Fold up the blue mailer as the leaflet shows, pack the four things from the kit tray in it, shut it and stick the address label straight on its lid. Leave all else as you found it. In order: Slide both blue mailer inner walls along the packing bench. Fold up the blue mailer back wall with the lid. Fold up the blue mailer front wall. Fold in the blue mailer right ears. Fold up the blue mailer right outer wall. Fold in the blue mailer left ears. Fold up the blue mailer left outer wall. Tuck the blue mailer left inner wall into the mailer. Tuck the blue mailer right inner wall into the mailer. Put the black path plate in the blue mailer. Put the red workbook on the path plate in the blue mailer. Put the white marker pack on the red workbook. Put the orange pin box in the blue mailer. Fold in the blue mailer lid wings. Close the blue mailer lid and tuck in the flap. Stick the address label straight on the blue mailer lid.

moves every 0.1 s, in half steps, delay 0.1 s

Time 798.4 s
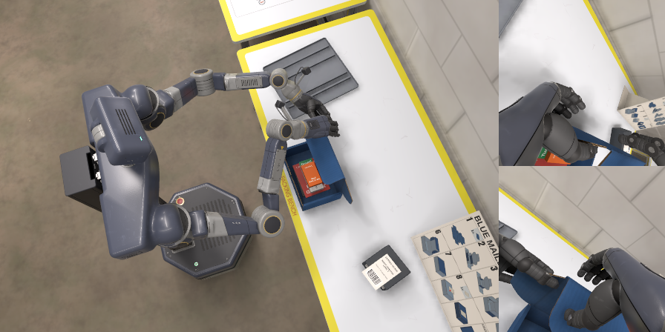C569 R527828400522597508592477531057t516506624i521577625m504578626r488579622l470592608e476816316 L530840413538507408437429468056t513490624i521418625m504418625r488420622l473412609e415827457

R518526505t497502501 Ll499498499
R504504498t497511501 Lt501500500m500499500
R485470492503500487500 Lt501498500i500502500m500502500r500503500
R471438487508500476500t498509501 Lt501499500i500501500m500499500r500495500
R477422489511500472500e506490481 Lt500501500i500499500m500498500l500505500
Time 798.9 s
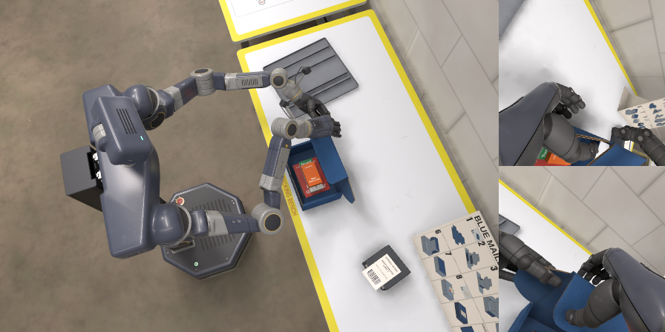C569 R528828400522597507592477532053t513510625i521577625m504578626r488579622l470591609e476816317 L530840414539507408438429468057t515490624i521417626m504418625r488421622l473413610e415827457

R493418495511500472500t500505501e510480488 Lt500501500l499501499
R513420503507500474500t503504500e511474499 Ll498499499
R523430506507500479500t502503500e509474505 Ll498496498
R516456505505500487500 Ll498496497
R504484500 Lt501500500l498495497
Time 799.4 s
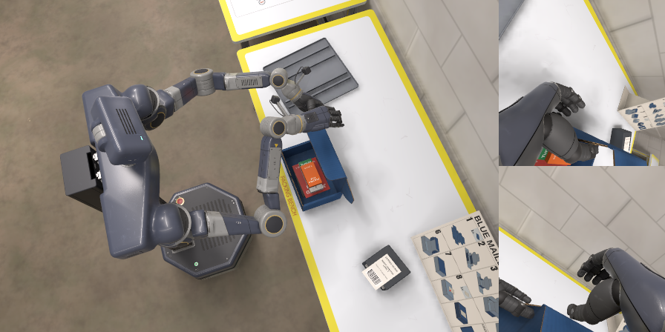C569 R530808401543589515584454529046t514516625i521577625m504578626r488579622l470591609e478811315 L530840414539507408437429468060t514491624i521416626m504416625r488416622l473417611e414827457

Ll498495497
Ll499497499
Ll501501501
hold
R503490474 L494498501502500495500
R512474434 L487494504505500487500
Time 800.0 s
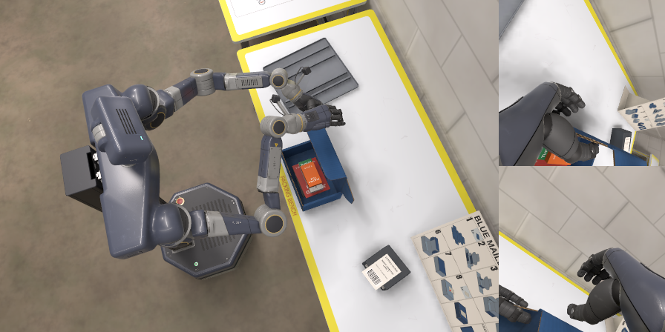C569 R530807401544588515584453529046t514516625i521577625m504578626r488579622l470591609e479810315 L530840414539507408438429468060t515491624i521416626m504416625r488416622l472412609e414827457

R518472404504498504500 L480494514507500483500
R519482393510494515500e494516416 L478494524505502484500
R522498391514488524500e486522413 L480496532504502489500
R522512391519484531500e476532416 L483498537
R520518392521480534500e471534427 L485498541
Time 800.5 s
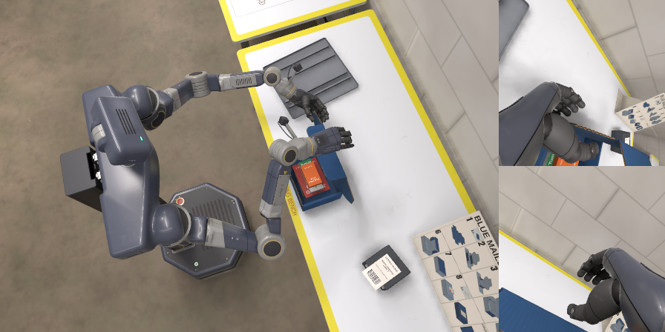C569 R535803377534591523587460530046t514516625i521577625m504578626r488579622l470591609e477814296 L525839419539506408429439466060t515491624i521416626m504415625r488416622l473413609e408831458

R520518392524480535500e472526438 L485498541
R519520393524480535500 L486496536504500503500
R519520393521480534500 L488492530509500509500
R520520401522488536500 L490488521512500514500e505462524
R524524417520500541500 L494484510512498516500e511454526
